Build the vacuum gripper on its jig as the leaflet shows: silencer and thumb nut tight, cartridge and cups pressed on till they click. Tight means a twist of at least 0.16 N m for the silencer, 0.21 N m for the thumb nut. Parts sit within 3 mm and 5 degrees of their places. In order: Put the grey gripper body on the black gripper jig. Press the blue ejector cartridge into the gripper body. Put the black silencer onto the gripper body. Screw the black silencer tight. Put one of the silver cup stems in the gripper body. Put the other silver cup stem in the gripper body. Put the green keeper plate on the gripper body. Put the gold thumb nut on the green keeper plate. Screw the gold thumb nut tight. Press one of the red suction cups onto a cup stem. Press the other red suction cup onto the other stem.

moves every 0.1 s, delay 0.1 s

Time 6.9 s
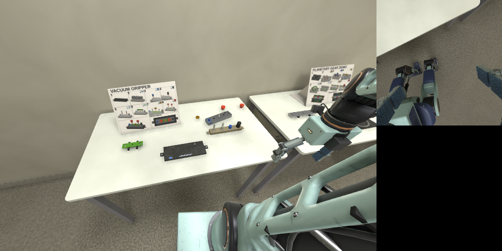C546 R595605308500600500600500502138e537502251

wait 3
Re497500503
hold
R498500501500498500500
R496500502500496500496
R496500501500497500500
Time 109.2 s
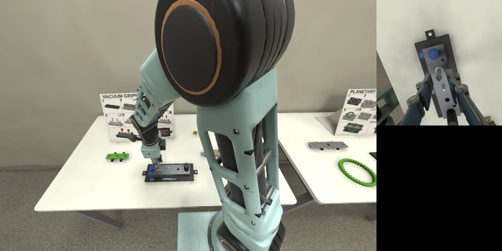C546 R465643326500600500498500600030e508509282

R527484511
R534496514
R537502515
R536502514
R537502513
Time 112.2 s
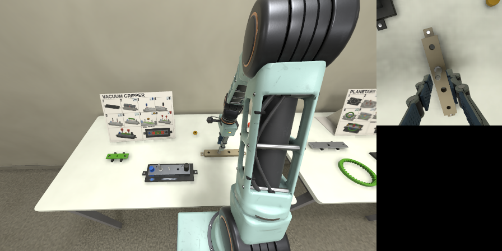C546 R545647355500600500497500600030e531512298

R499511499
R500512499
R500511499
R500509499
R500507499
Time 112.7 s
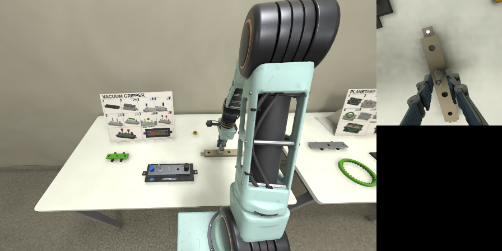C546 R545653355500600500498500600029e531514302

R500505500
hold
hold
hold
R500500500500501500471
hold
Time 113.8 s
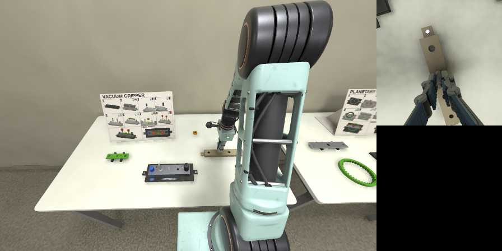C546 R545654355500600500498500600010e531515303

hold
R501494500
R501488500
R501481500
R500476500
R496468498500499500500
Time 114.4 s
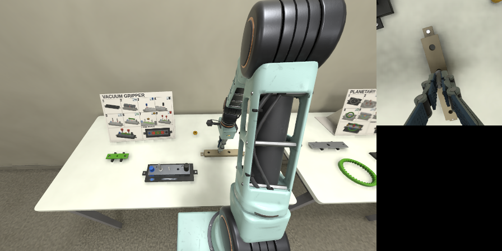C546 R546650355500600500498500600010e531513300

R491465495
R481474490
R471486485
R465495483
R462498482
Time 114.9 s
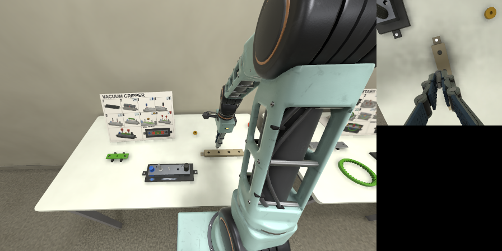C546 R538635351500600501498499600010e530506286

R462499482
R462499482
R464499482
R465499482
R464499482
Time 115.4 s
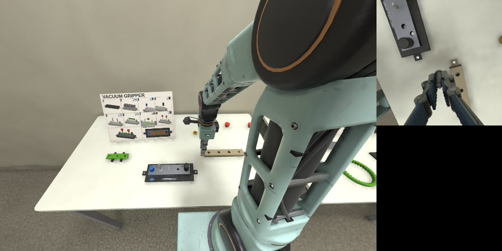C546 R519635342501600501498499600010e527504278

R464498482
R465498482
R465499481
R464502481
R467506482
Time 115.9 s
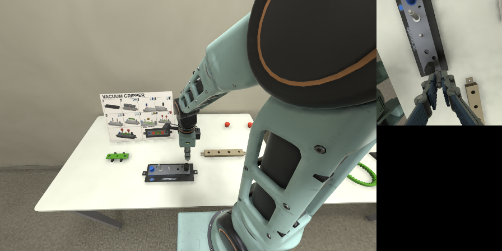C546 R497634331501600500498500600010e524504273

R479514489
R491521497
R497520500
R499514500500500501500
R500507499
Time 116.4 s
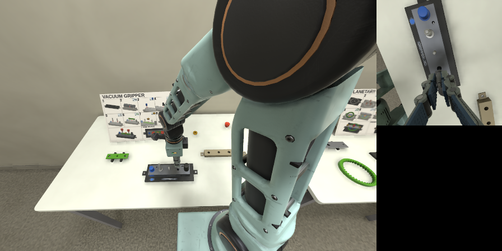C546 R487642326500600500498500600010e519505278

hold
hold
hold
R500501500
R500502500
R500504500
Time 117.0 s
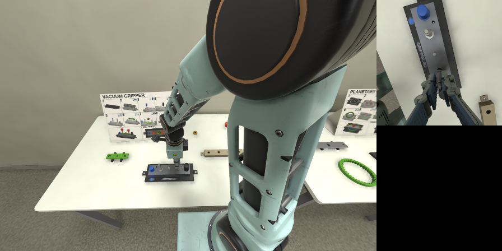C546 R487644326500600500498500600010e518506279

R499504501
hold
Re496500498
hold
hold
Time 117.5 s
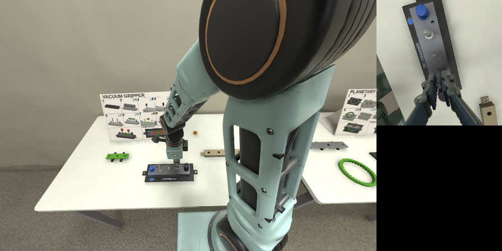C546 R487645326499600500498500600010e516506280

hold
R501501500
R501502499
R500502500
R500502500
R500503500
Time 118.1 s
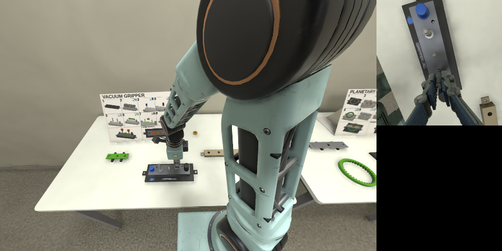C546 R487646326500600500498500600010e516506281

R501504500
R501504500
R501503500
R501503500
R501503500
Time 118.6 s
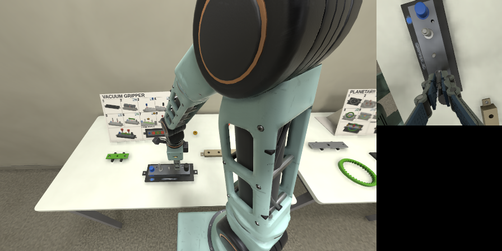C546 R487648326499600500498500600010e515507282

R501503500
R501503500
R501503500
R501502500
hold
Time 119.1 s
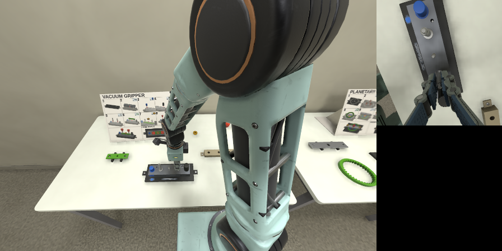C546 R487649326499600500498500600010e515507283

R501501500
hold
hold
R500500500500500500500
hold
hold
hold
R500500500500500500519
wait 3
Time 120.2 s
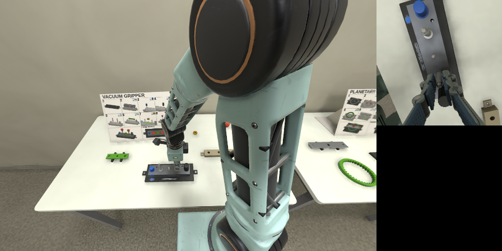C546 R487649326499600500498500600022e514508283

hold
hold
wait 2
R500495500
R501488500500500499503
R501480500
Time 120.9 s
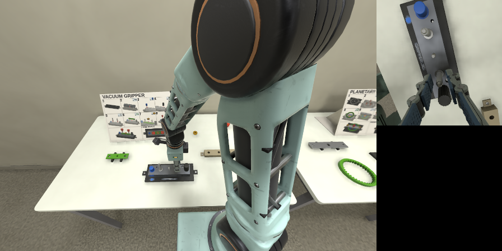C546 R487648326499600500498500600030e515507282

R499475500500500500504
R488473503
R476477506500500500503
R465486509
R460496509
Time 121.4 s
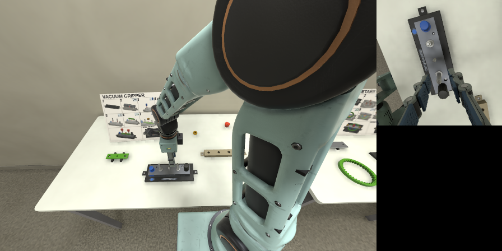C546 R482636328499600501498499600038e518505276

R458502509
R458503510500500500505
R459501511
R459500512
R457500512
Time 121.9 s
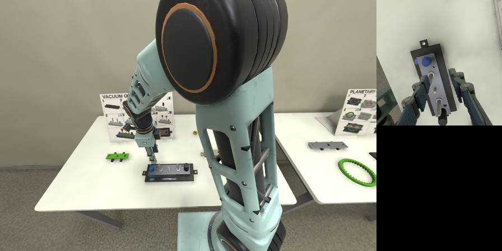C546 R457635334500600500498500600043e507510284

R458501512500500501505
R459501511
R459501511
R459501510e474518508
R457501510501500500504
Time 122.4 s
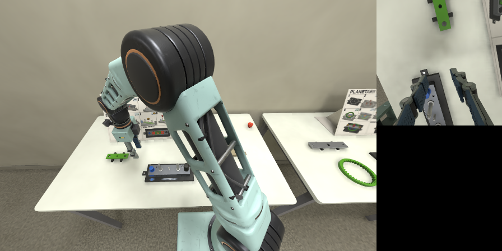C546 R435635340500600500498500600048e494519292

R457503509
R459505509500500501500
R460508509
R460511509
R461518510
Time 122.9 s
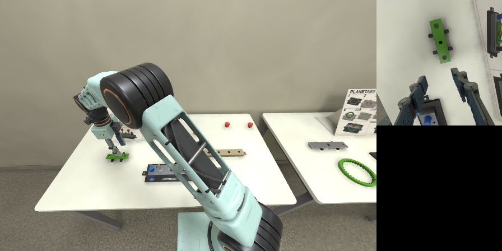C546 R414637345501600499498501600052e478533298

R466522510
R476525508
R486525505
R494521502
R498515501
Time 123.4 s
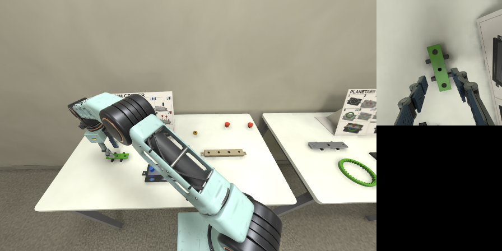C546 R398651349501600499498501600052e467551303

R500508500
hold
hold
hold
hold
R500502500
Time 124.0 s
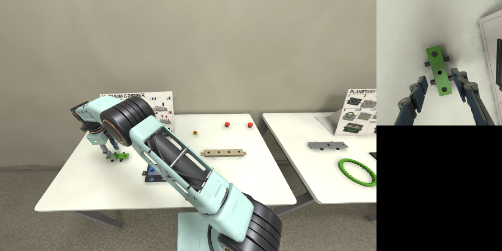C546 R398653350500600500498500600052e466553304

R500504500
R500507500
R501509500500501500496
R501511500
R501512500500500500495
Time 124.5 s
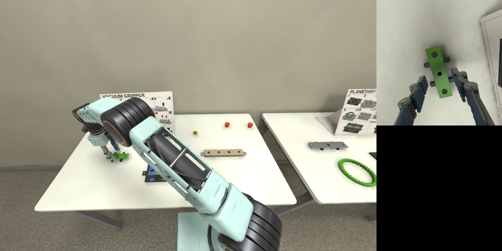C546 R398656349500600500498500600052e466554304

R501511500
R501510500
R500507500
R500505500
hold
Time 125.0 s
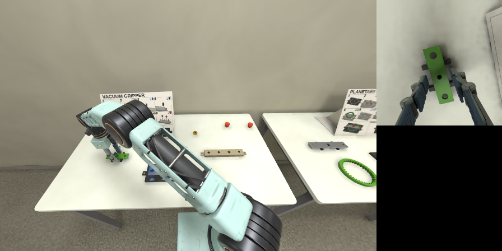C546 R399662350500600500498500600047e465556305

hold
hold
R500500500500500500460
R500500500500500500460
R500500500500500500460
R500500500500500500465
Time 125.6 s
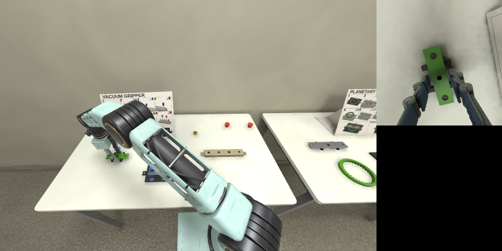C546 R398662350500600500498500600035e465557305

hold
hold
hold
hold
R500494500
R500487500
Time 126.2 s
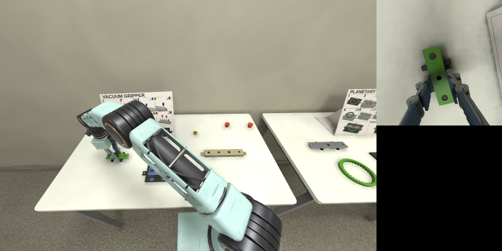C546 R398662350500600500498500600031e465557305

R500480500
R503475499
R513473496
R523473492
R531474490
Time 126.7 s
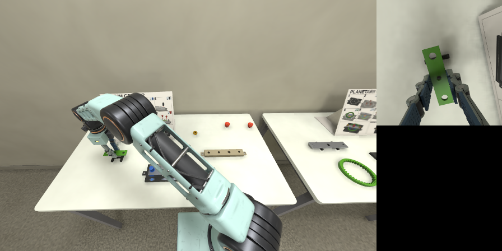C546 R401652349500600500498500600031e469549303

R534478490
R535482490
R535483490
R537483490e523472485
R537485489
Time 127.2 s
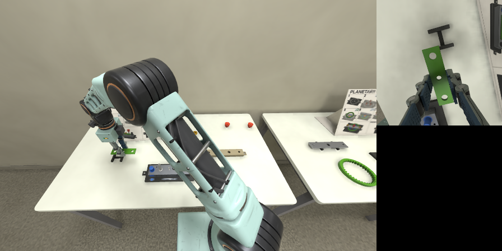C546 R419640343499600500498500600031e482529297

R537488488
R539490488
R540493488
R540496489
R539498490
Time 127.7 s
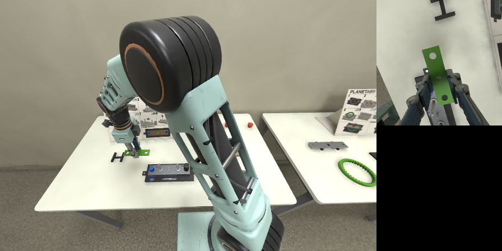C546 R440634336499600500498500600031e497516289

R539499489
R539499488
R539498488
R539498488
R537500489
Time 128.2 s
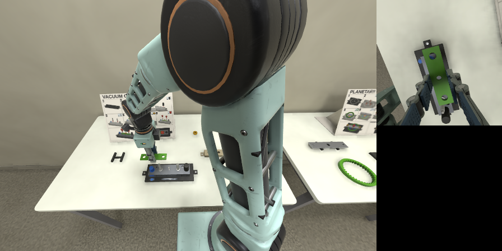C546 R462633330499600500498500600031e510508281

R530505491
R520510494
R511513497
R504513499
R500508500
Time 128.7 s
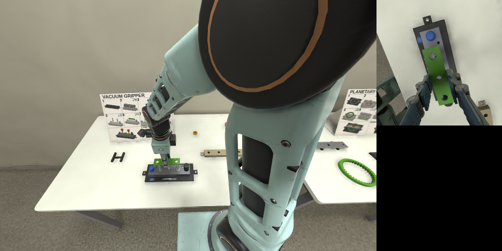C546 R476636326500600500498500600031e516506277

hold
hold
hold
R500502500
R501503500
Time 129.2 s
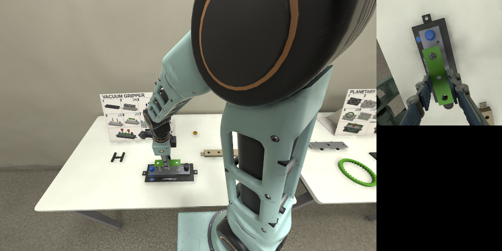C546 R476638326500600500498500600031e515506278

R501504500501501500500
R500505501
R500505501500500500500
R500504501
R500502501
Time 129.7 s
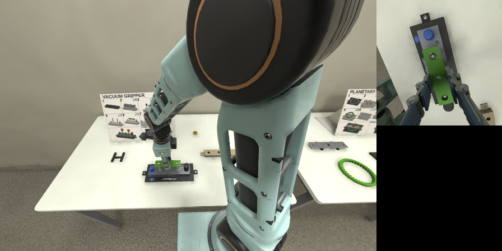C546 R476641326500600500499500600031e514507280

hold
R500500500
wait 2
R500500500
R501501500
R501502499
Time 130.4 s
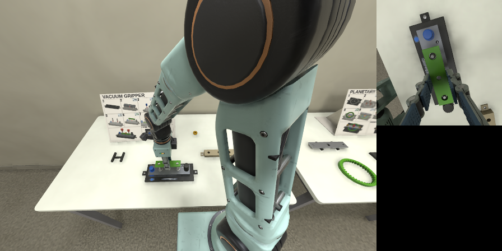C546 R476642326500600500499500600031e514507280

R500502499
R499502500
R500502500
R500503500
R500504499
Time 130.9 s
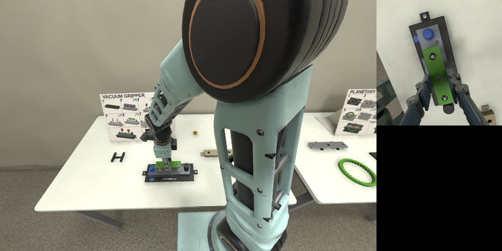C546 R476643326500600500499500600031e513507281

R500505499
R500506499
R500506500
R500505500
R500505500
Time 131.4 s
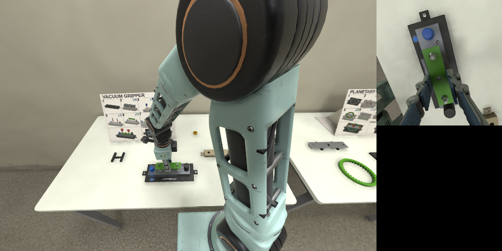C546 R476646326500600500499500600031e512508283

R500505500
R500505500
R500505500
R500504500
R500503500
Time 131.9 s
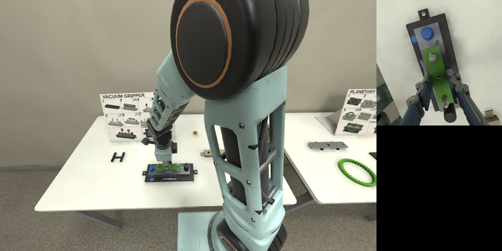C546 R476649326500600500499500600031e510509284

R501503500
R501504500
R500504500
R500504500
R500505500
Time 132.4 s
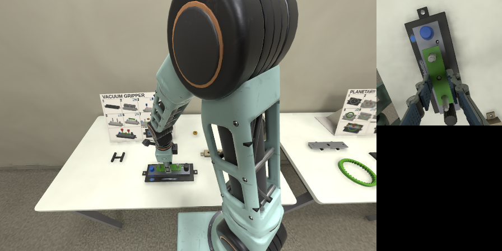C546 R476651326500600500499500600031e509510286

R500505500
R500505500
R500504500
R500503500
R500503500
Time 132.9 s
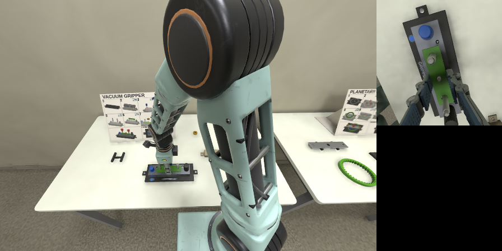C546 R476653326500600500499500600031e508511288

R500503500
R500502500
R500502500
R500503500
R500500500
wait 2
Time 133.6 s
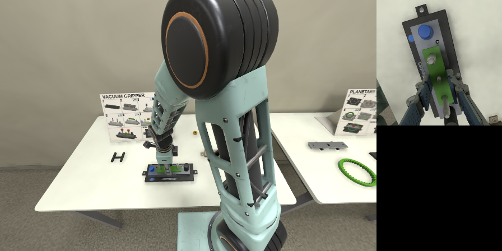C546 R476654326500600500499500600031e507511288

hold
hold
hold
R500500500500500500515
hold
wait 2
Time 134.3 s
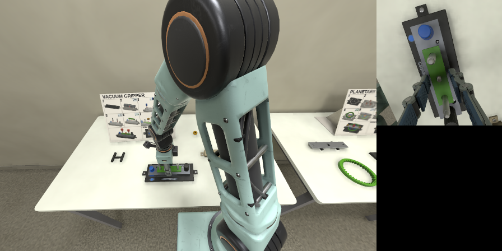C546 R476654326500600500499500600041e507511288

hold
hold
R500494500
R500488500
R500481500
R500475501
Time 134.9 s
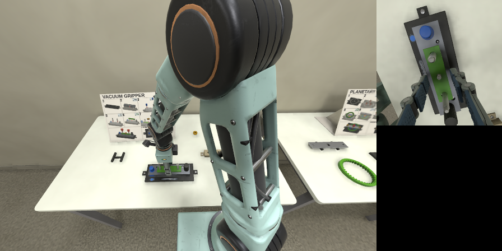C546 R476651326500600500499500600046e509510287

R501467501
R504465503
R512475514
R520488527499500500503
R524497533
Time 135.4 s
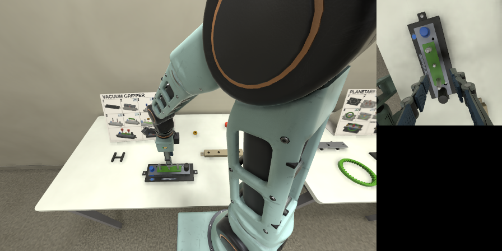C546 R480635330500600501499499600046e517505278

R524501534500500500500
R524501534
R525501533
R524501533
R523502534
